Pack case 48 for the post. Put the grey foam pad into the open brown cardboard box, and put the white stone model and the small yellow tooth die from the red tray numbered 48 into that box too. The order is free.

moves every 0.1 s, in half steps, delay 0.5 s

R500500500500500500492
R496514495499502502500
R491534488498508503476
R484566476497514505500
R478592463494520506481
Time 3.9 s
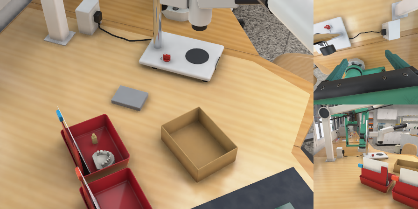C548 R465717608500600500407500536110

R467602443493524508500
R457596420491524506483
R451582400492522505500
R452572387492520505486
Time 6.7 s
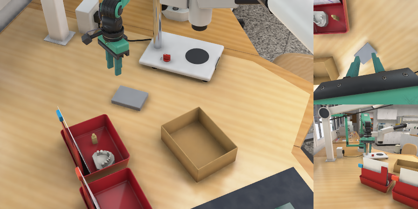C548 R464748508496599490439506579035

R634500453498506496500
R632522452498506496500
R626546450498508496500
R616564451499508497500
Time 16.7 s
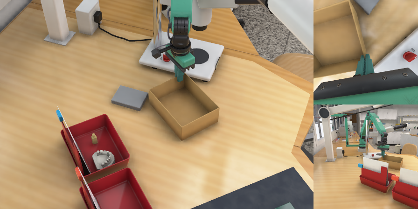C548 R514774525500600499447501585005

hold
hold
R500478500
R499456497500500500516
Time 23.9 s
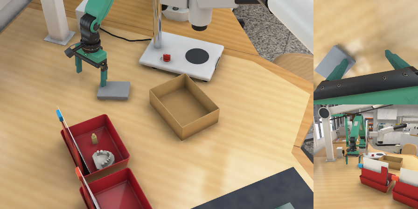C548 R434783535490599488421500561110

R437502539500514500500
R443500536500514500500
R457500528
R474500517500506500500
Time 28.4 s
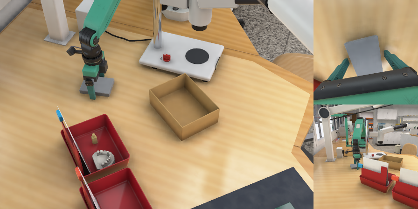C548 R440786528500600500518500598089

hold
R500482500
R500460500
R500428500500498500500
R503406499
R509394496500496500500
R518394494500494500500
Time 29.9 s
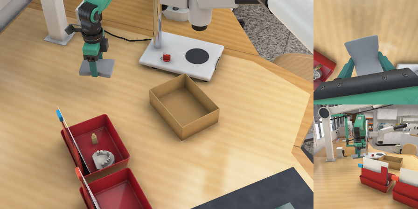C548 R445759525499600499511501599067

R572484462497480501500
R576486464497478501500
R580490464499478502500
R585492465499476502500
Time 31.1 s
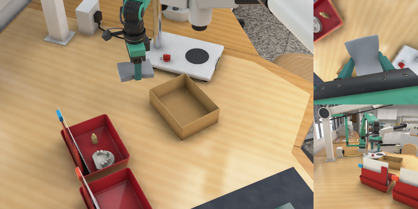C548 R482749508499600495474504596067

R591550478497478501500
R587560480497478501500
R569562483498482499500
R545552488500488500500
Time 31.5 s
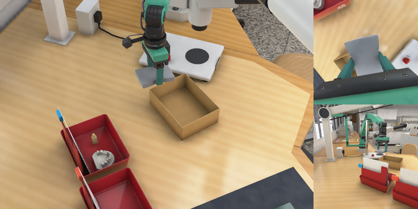C548 R497751503499600494461505592067

R523534493
hold
hold
hold
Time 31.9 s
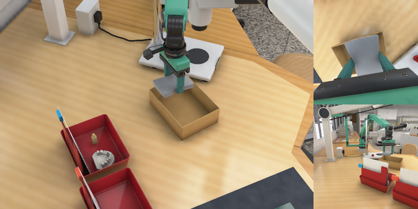C548 R512760500500600493449506586067

hold
R499518497
R500538496
R500560493
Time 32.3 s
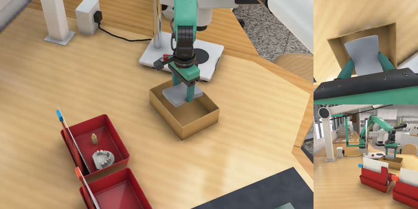C548 R516765498500600493446506584067

R499568490
R499568490
R499560490
R500550493
R501540494500500500519
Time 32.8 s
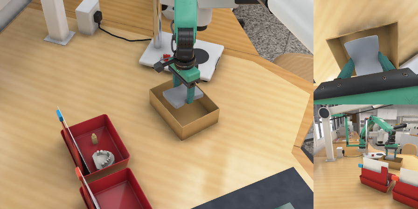C548 R516769498500600493446506584067

R500524496
hold
hold
hold
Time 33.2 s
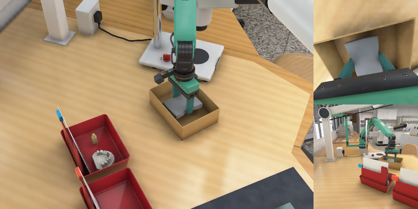C548 R516780496500600493446506584067

hold
R501480503
R500458507
R502426513
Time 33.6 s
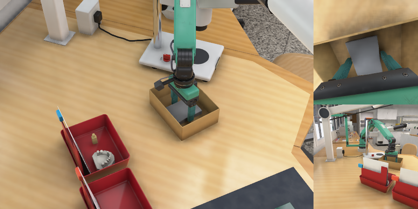C548 R516784495500600493446506584086

R497404517498500499506
R480388514497500501500
R459386510495502501511
R434396504493502500500
R418414500492504502504
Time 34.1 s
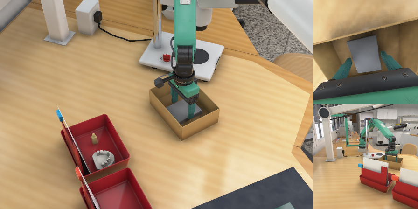C548 R516779497500600493446506584086

R409434499492504502500
R408452498492504502504
R407464500492506502500
R404472500491506504503
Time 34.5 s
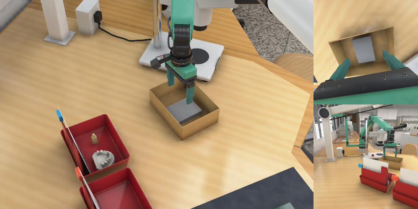C548 R511760498499599490447508584097

R398480502491506504500
R395486504492506505500
R391490506492508505500
R393494507492508505500
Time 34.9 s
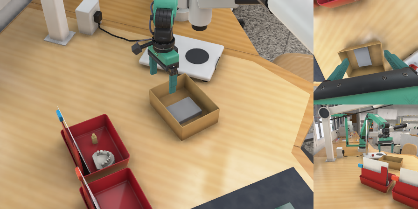C548 R496750498498599485449512585105

R395496511492508505500
R401498513492506505500
R405498515492506505500
R409498515494506506500
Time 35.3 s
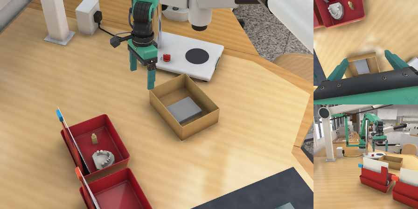C548 R479747499495598480452515586108

R412498517494506506500
R415498516494506506500
R419500518494504506500
R420500519494504506500
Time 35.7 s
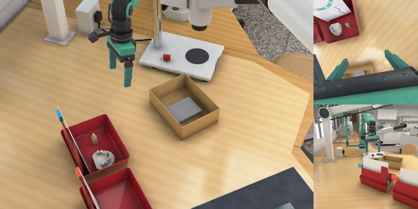C548 R462747501491597477455517588108

R420502517496504507500
R418506511496502507500
R420514501495500509500
R421522487494496510500
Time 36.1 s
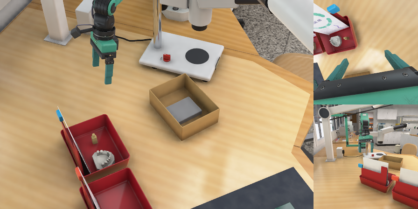C548 R447746503487596474457518588108

R425534466492492514500
R431546449492486514500
R438560432491484515500
R445568425492482516500
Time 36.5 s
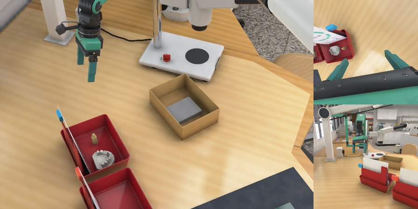C548 R434747505483594472458519589108

R460570424491482515500
R474566431493482512500
R494556440495486509500
R503546453497490505500
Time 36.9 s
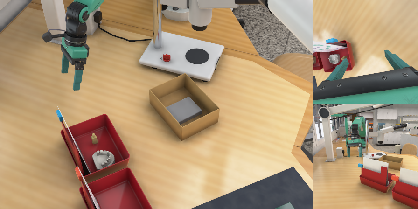C548 R422754498478591466450519585108

R507530469498494503500
hold
hold
hold
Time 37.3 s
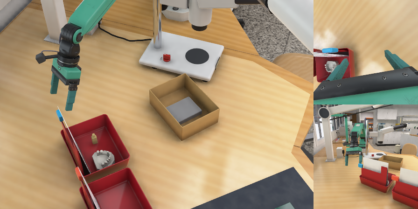C548 R417766486475588461441518579108

hold
R505508491500498500500
R510518483
R508528479
